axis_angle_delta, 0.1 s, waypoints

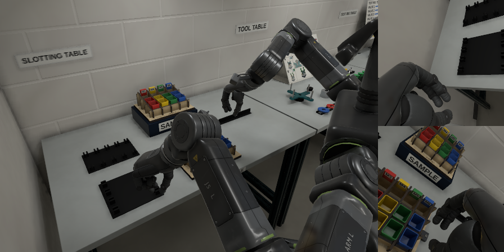R 410 3 221, 3 -1 -100, 91 -41 3, 22, tips 14 29 124, 24 65 126, 7 65 125, -10 40 66, -22 39 60. L 410 427 202, 0 0 -100, -98 -21 0, 10, tips 15 -34 125, 24 -59 125, 6 -59 126, -10 -40 66, -21 -39 60. Base. Camera 115 728 634, 47 -71 -53, -84 -55 -1

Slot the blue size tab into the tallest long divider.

right position: -0.6 0.3 0.0; rotation: 0.17 0.99 0.01 0.9; thumb: 0.0 0.0 0.0; middle: 0.0 0.0 0.0; ring: 0.0 0.0 -0.1; little: 0.0 0.0 0.0
left position: 0.0 0.0 0.0; gripper: 1.0; thumb: 0.0 0.0 0.0; index: 0.0 0.0 0.0; middle: 0.1 0.0 0.0; ring: 0.0 0.0 0.0; little: 0.0 0.0 0.0
base: 0.0 0.0 0.0
